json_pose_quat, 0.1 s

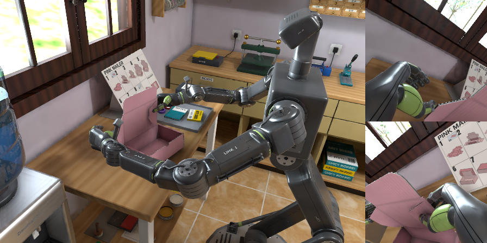R 581 -74 990, 33 88 -34, 94 -35 1, 2, tips 15 39 123, 21 56 125, 5 56 124, -12 56 122, -27 56 109. L 682 159 994, 16 -93 -34, -99 -13 -11, 38, tips 14 -22 124, 21 -74 126, 4 -75 125, -12 -75 121, -28 -77 109. Base. Camera 141 1022 1644, 22 -83 -52, -96 -29 5
{"right": {"position": [0.581, -0.074, 0.990], "rotation": [0.324, -0.670, -0.469, -0.476], "gripper": 0.002, "thumb": [0.015, 0.039, 0.123], "index": [0.021, 0.056, 0.125], "middle": [0.005, 0.056, 0.124], "ring": [-0.012, 0.056, 0.122], "little": [-0.027, 0.056, 0.109]}, "left": {"position": [0.682, 0.159, 0.994], "rotation": [0.344, 0.593, -0.564, 0.460], "gripper": 0.038, "thumb": [0.014, -0.022, 0.124], "index": [0.021, -0.074, 0.126], "middle": [0.004, -0.075, 0.125], "ring": [-0.012, -0.075, 0.121], "little": [-0.028, -0.077, 0.109]}, "base": [0.000, 0.000, 0.000]}

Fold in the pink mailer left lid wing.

{"right": {"position": [0.581, -0.073, 0.983], "rotation": [0.326, -0.674, -0.467, -0.470], "gripper": 0.000, "thumb": [0.017, 0.066, 0.111], "index": [0.020, 0.041, 0.119], "middle": [0.004, 0.048, 0.120], "ring": [-0.012, 0.052, 0.119], "little": [-0.028, 0.055, 0.109]}, "left": {"position": [0.668, 0.152, 0.995], "rotation": [0.345, 0.593, -0.564, 0.460], "gripper": 0.041, "thumb": [0.015, -0.019, 0.125], "middle": [0.004, -0.074, 0.126]}}
